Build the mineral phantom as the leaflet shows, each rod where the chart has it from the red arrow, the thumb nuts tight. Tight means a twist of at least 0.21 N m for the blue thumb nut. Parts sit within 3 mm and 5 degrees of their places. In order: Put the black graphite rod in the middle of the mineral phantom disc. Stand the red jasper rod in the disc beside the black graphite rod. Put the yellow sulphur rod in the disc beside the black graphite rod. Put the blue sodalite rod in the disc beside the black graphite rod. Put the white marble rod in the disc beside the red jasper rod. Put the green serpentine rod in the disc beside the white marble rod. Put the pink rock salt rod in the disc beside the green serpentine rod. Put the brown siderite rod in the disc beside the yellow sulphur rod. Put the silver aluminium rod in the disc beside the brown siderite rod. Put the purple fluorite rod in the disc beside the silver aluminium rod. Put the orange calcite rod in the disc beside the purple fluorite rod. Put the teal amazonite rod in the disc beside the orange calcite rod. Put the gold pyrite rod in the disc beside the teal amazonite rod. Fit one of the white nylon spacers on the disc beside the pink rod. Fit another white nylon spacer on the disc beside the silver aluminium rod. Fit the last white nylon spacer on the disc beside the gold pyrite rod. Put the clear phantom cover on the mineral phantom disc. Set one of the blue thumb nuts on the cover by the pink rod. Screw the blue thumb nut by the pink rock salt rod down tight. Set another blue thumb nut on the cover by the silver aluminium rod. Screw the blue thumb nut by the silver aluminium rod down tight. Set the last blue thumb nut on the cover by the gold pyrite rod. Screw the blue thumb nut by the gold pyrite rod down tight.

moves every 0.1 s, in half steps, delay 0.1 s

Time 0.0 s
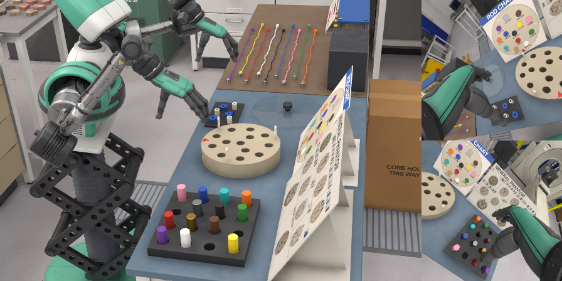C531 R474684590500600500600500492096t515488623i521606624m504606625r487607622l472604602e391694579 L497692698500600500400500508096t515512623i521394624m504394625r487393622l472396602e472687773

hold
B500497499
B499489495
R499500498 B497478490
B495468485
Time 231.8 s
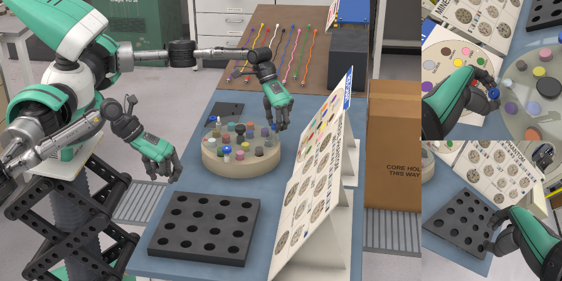C531 R460713564500600500598500480031t515524624i523570625m506570625r490540566l478539559e361695542 L541734658500600501443499582029t515475624i524430625m506431625r490459557l478459552e469702733

L498500499500384500500r500501502l501500502
L500498498500380500500r500501506l501501505
L500496498500378498500t500498500i500501500m500501500r500500508l501502507
L500496500502378500500t500495500i500505500m500505500r500500507e508478412
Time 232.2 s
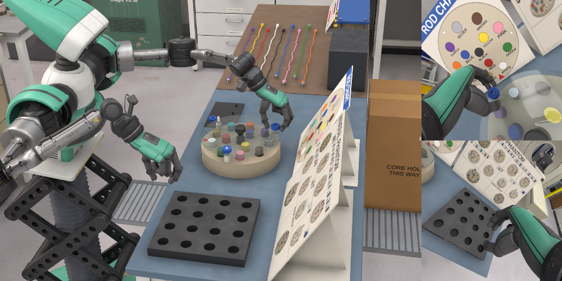C531 R460713564500600500598500480031t515524624i523570625m506570625r490540566l478539559e361695542 L541734658499600500401499517032t515477624i524429625m506430625r490460561l479460555e469701734

L500498498502380500500l500500503
L500498498502444500500t500495500i500505500m500505500
L498500499502534500500t500499500m500502500
L499500504500598502500t501491498i499504499m500505498r500500499l500500499e498510587
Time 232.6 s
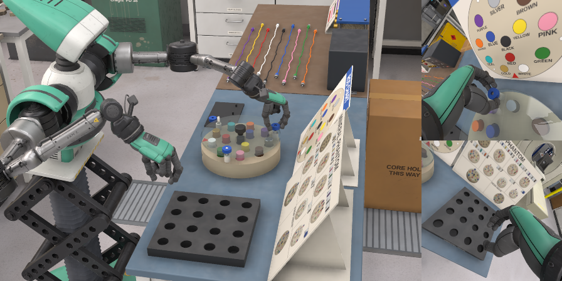C531 R460713564500600500598500480031t515524624i523570625m506570625r490540566l478539559e361695542 L541734658501600500407501462023t515472625i524434626m506434626r490460566l479461559e470698718

L497500505500618502500t501482494i499508497m500508496r500500497l500500497
L498498500500620502500t502475491i498511496m500511495l501500497
L500498500500620500500t500478492r500500497
L500498498498616500500t500478492i498513496m500512496r500500497l501499498
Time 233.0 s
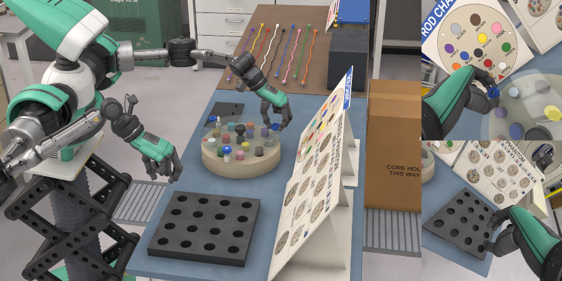C531 R460713564500600500598500480031t515524624i523570625m506570625r490540566l478539559e361695542 L541734658500600501408499539019t517469624i523435625m506435625r490460563l479461557e469701734

L500498500498614500500l500500498
L500498498498604500500m499511496r500500497l500500498
L500498500498590500500t500479493i499511497m499510496r500500497l500500498
L500498500498580500500t500480493i499510497l500499498
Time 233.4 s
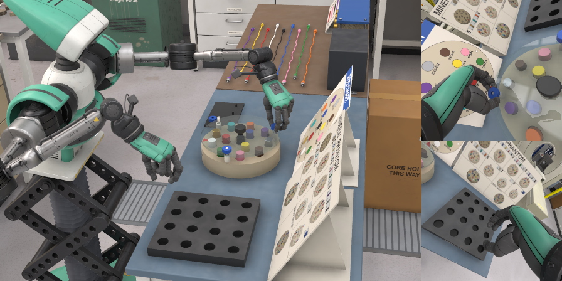C531 R460713564500600500598500480031t515524624i523570625m506570625r490540566l478539559e361695542 L541734659500600501459499591019t516470624i523436625m506436625r490460560l479460554e469704732

L500498500498568500500t500486496i499507498m500506498l500500499
L500498498500542500500t500496499i499502499m500502499r500500501l500500501
L500498498500510500500t500501500i499499500m500499500
L500498500502470500500t500501500i500498500m500498500e499512548
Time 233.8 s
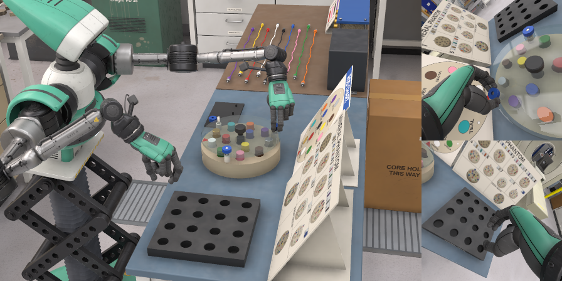C531 R460713564500600500598500480031t515524624i523570625m506570625r490540566l478539559e361695542 L541734658500600500496500600021t516472624i523436625m505436625r490460559l479460554e470700718

L500500502502440500500t500500499i500497500m500497500
L499502502500422500500t500501499i500497500m500497500
L498500500500410498500t500502500i500497500m500497500
L498500499500398498500i500498500
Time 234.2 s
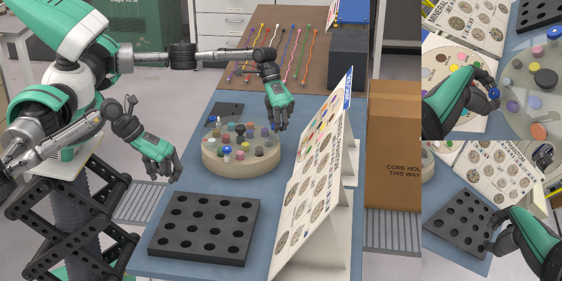C531 R460713564500600500598500480031t515524624i523570625m506570625r490540566l478539559e361695542 L541734659500600501456499590026t516474624i523432625m505432625r490460560l479460554e469703730

L498498499500388500500t500503500m501498500r500500502l500500502e497498521
L500500498498382500500t500502500l500500503
L501500498498380500500i500499500
L501498498500380500500t499499500i500500501m500501500r500499505l501501504
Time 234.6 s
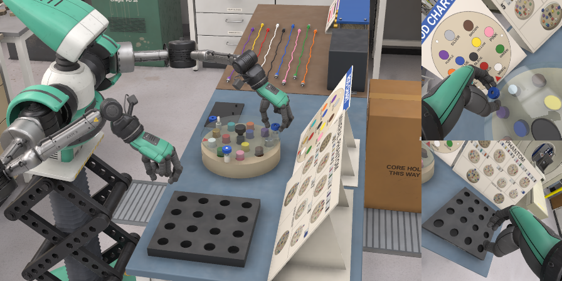C531 R460713564500600500598500480031t515524624i523570625m506570625r490540566l478539559e361695542 L541735658500600500406500534031t516476624i523431625m506430625r490460562l478460556e469703735

L500498498502378500500t499496500i500503500m500504500
L500498498502380500500i500504500e501476389
L498498499502414500500t500496500i500505500m500504500
Lt500497500i500504500m500504500
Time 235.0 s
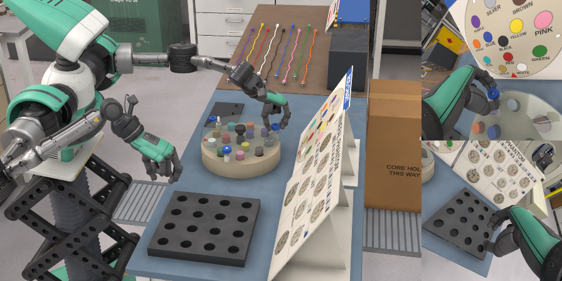C531 R460713564500600500598500480031t515524624i523570625m506570625r490540566l478539559e361695542 L541734658500600499410500456025t515474624i523433625m506433625r491459566l479461560e470700720

L497502503502490501500t500501500i500502500m500501500
Lt501492498i500503499m500504498r500500499l500500499
Lt502481494i499508497m499509496r499500497l500500497
L498500500500518502500t503474491i498512496m499512495
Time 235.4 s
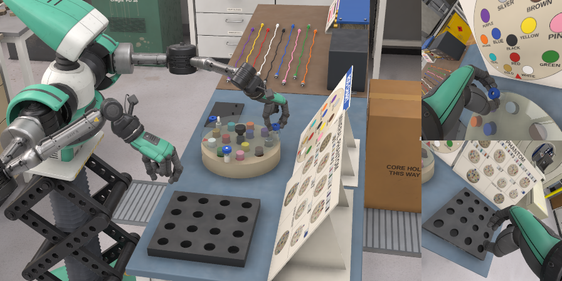C531 R460713564500600500598500480031t515524624i523570625m506570625r490540566l478539559e361695542 L541734658500600500414500448022t515472624i524435625m506435625r491459566l479461559e469698714

L500500500500560502500t502481494i498509497m500509497r500500497l501500497
L500500502500600500500t501484495r500500497l501499497
L499498502498618500500t501483495i499510497m500509497e497518599
L499498502498620500500t501480493i499511497m500510496r500500497l500500498
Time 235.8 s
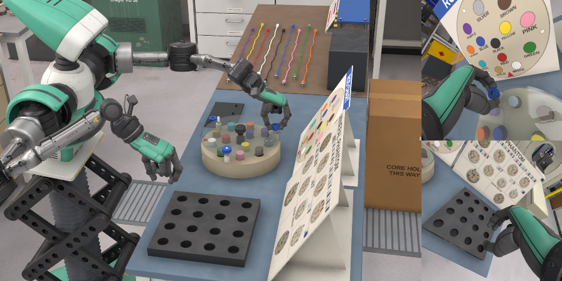C531 R460713564500600500598500480031t515524624i523570625m506570625r490540566l478539559e361695542 L541734658500600501400500492020t515470624i523436625m506435625r490460562l479460555e470700724

L500498500498618500500t501479493m500511496r500500497l500500498
L500498500498616500500l500500498
L500498500498614500500r500499497l500499498
L500498500498610500500t501480493m499510496
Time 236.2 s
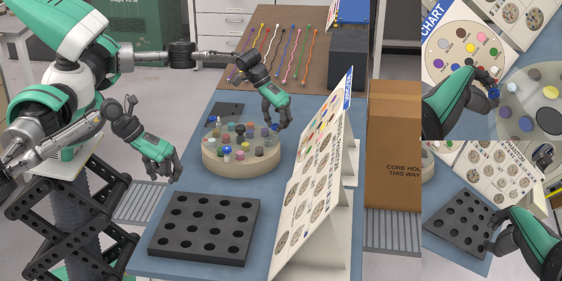C531 R460713564500600500598500480031t515524624i523570625m506570625r490540566l478539559e361695542 L541734658499600501425499566019t515470624i524436625m506435625r490460559l479460553e468704735

L500498500498598499500t501481494i498510497l500499499
L500498500500586498500t501482494i498509497m500509497r500499499l500499499
L500498498500576498500t501486496i499507498m500507498
L498500499500552500500t500494498i500503499m500503499
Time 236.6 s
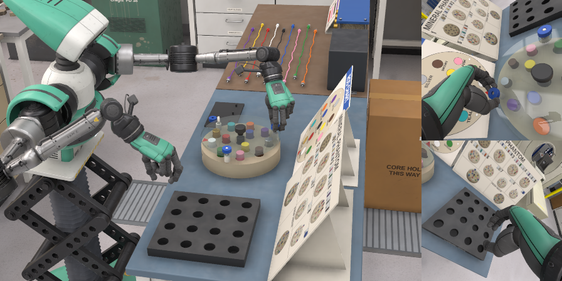C531 R460713564500600500598500480031t515524624i523570625m506570625r490540566l478539559e361695542 L541734659500600500480500598020t515470624i524436625m506436625r490458557l478459551e469704726

L498500499500520500500t499500500i500499500m500499500r500501500l500501501
L500500500502476500500t500501500e500510537
L500498500502444500500t500501500i500497500m500497500
L499500502500426500500t500501500i500497500m500497500
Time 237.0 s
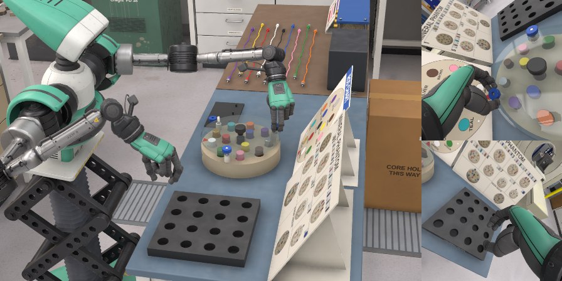C531 R460713564500600500598500480031t515524624i523570625m506570625r490540566l478539559e361695542 L541734658500600500485500599024t515473624i524435625m506435625r490459557l478460552e470701720

L498500500500412500500t500502500i500496500m500496500
L498502499500400500500m500498500
L498500499500390500500t500502500m500498500r500501502l501500502e494506526
L500498500498384499500i500499500r500499505l500500503
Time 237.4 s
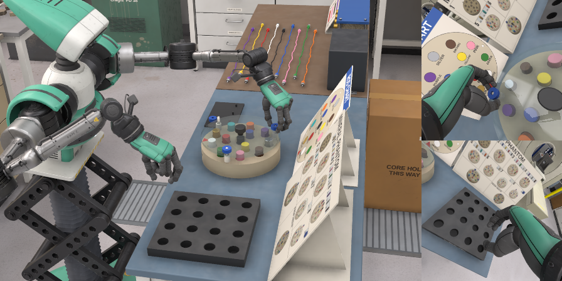C531 R460713564500600500598500480031t515524624i523570625m506570625r490540566l478539559e361695542 L541735658500600501430499572029t515475624i524431625m506431625r490459557l478460552e469704735

L500498500500380498500r500500505l500501503
L502498500500378500500t501500500r500500507l500501506
L501498498500378500500t501495500i500504500m500504500l501501505
L500498498502378500500t500496500e503474392
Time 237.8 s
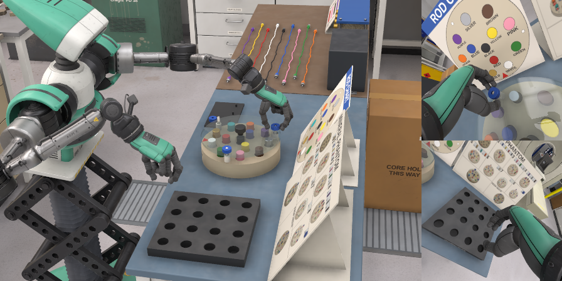C531 R460713564500600500598500480031t515524624i523570625m506570625r490540566l478539559e361695542 L541734658500600499400500498030t515476624i524430625m506430625r491460564l478461558e469704730

L498498499502436500500t500496500m500504500
L498498500502526501500t500501500i500504500m500504500
L499500504502594501500t501496499i499502500m500503499
L499500504500618502500t501485496i499506498m500507497r499500497l500500498
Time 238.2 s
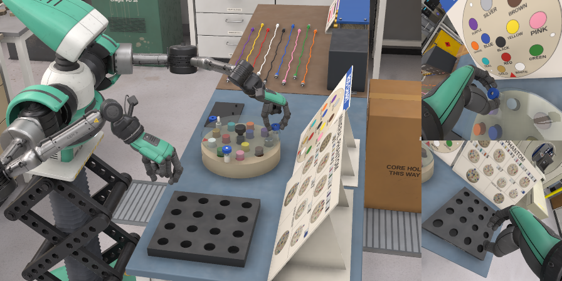C531 R460713564500600500598500480031t515524624i523570625m506570625r490540566l478539559e361695542 L541734658500600500403500477024t515473624i524435625m506434625r491460566l479461560e470701721

L498500500500622500500t502475491i498510496m500510495e493514574
L500498500500622500500t502474491i498514496m500512495r500500497l501500497
L500498498498620500500i498514496m500512495r500500497l501499497
L500496500498618500500t501476491
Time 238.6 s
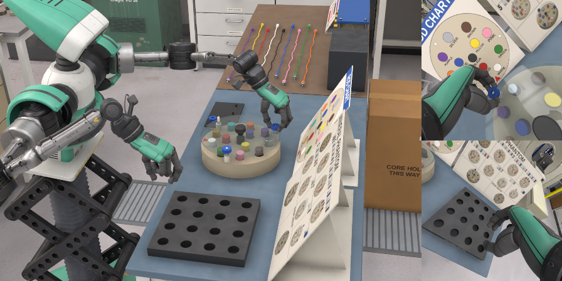C531 R460713564500600500598500480031t515524624i523570625m506570625r490540566l478539559e361695542 L541734659500600502417499556019t516469624i524435625m506436624r490460563l479461557e468704735

L500496498498610500500t501477491i498513496r500500497l500500498
L500496498498596500500t501478492i498511496m500510496r500500497l500500498
L500496498498584500500t501480493i498510497m500509497l500500498
L498496499498566499500t501488497i499506499m500505499r500500499l500500499
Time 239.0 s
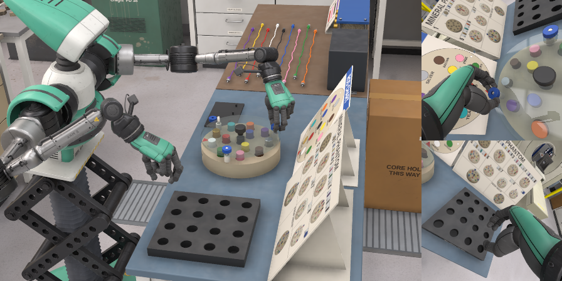C531 R460713564500600500598500480031t515524624i523570625m506570625r490540566l478539559e361695542 L541734659499600500474499597019t515470624i523436625m506436624r490460559l479460554e469705728

L498498499500536498500t500499500i500501500m500501500r500500501l500500501
L500498500502496500500t500501500i500499500m500499500
L500498500502458500500i500498500m500498500
L499500502502434500500t500500499i500497499m500497499r500500501e495528585
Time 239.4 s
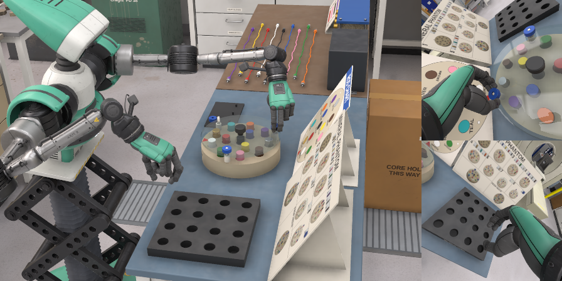C531 R460713564500600500598500480031t515524624i523570625m506570625r490540566l478539559e361695542 L541734658500600500490500600023t515473624i524435625m506435625r490460560l478460555e470701718

L496500501500420500500t501501500i500497500m500497500
L498500500500406500500t501502500i500497500m500497500
L498500499500394500500t501502500e491514539
L500498498500386498500t500502500r500500502l500500502
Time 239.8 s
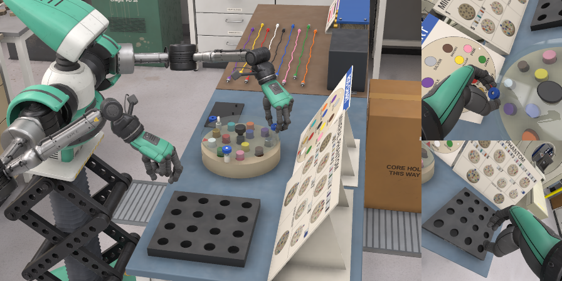C531 R460713564500600500598500480031t515524624i523570625m506570625r490540566l478539559e361695542 L541734659500600501437499578028t516474624i524431625m506431625r490460561l478460555e469705733

L500498498500382498500t500502500i500499500m500499500r500500503l501501502
L502500500500380500500r500499503l501501503
L501500498500378500500t499497500i500503500m500503500r500500504l500500503
L502498500502378500500t500496500i500504500m500504500
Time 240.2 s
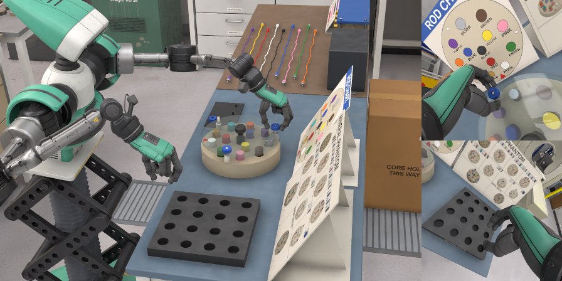C531 R460713564500600500598500480031t515524624i523570625m506570625r490540566l478539559e361695542 L541734658499600499400499509031t515476624i524430625m506430625r490460564l479461557e469705731

L500498500502388500500i500504500
L498498500502428500500t500496500i500504500m500504500
Lt500501500i500504500m500504500
L499500502502494501500t501490498i499504499m500505499r500499499l501500499
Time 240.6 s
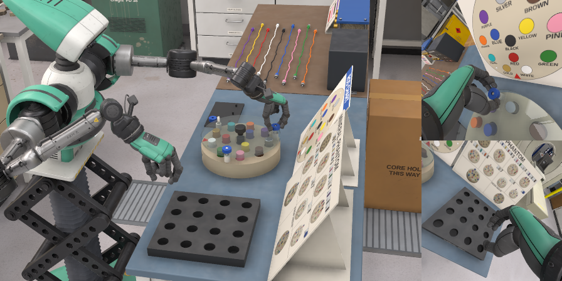C531 R460713564500600500598500480031t515524624i523570625m506570625r490540566l478539559e361695542 L541734658501600499414500449023t515473624i524435625m506434625r490460566l478461559e469702714

Lt502479493i499508497m499509496r500500497l501500497
Lt503473490i498511496m499511495
Lt501483495i499507498m500507497r500500497
L500500502500530500500t501486496m500506497r500500497l500500498
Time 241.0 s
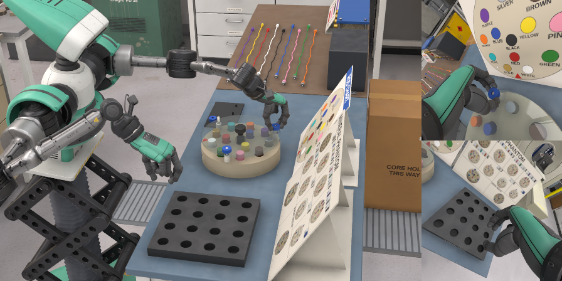C531 R460713564500600500598500480031t515524624i523570625m506570625r490540566l478539559e361695542 L541734658500600500414500448019t515470624i524436625m506436625r491460564l479461557e469702713

L500500502500574500500l500500498e504510577
L499500502500608500500r500500497l500499498
L499500502500620500500t501483495m500507498r500500497l501499498
L500500500499622502500t501482494i499509497m500508497l500499498
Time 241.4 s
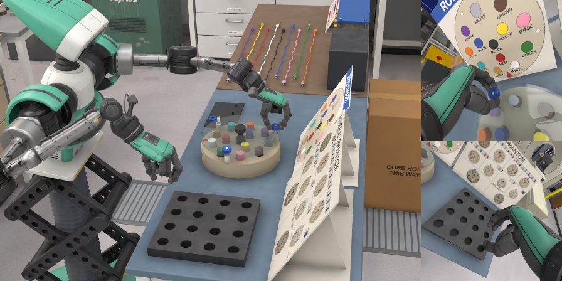C531 R460713564500600500598500480031t515524624i523570625m506570625r490540566l478539559e361695542 L541734658500600501400500497020t516470624i524435625m506435624r491460560l479460554e470704724

L500498500499622502500t501481494r499499497l500499498
L500498500498620500500l500499498e497506521
L500500502498618499500
L500498500496610499500t501482494r500499499l500499499
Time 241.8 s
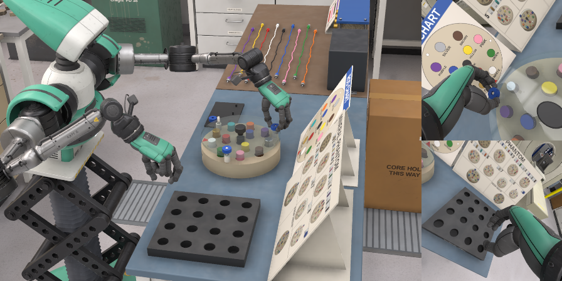C531 R460713564500600500598500480031t515524624i523570625m506570625r490540566l478539559e361695542 L541734658500600501430499572019t516470624i524436625m506435625r490459557l479459552e468707734

L500498500498594500500
L501498498498582500500
L500498498500566500500t500489497i499506499m500505498
L497498497500538500500t500498500i500501500m500501500
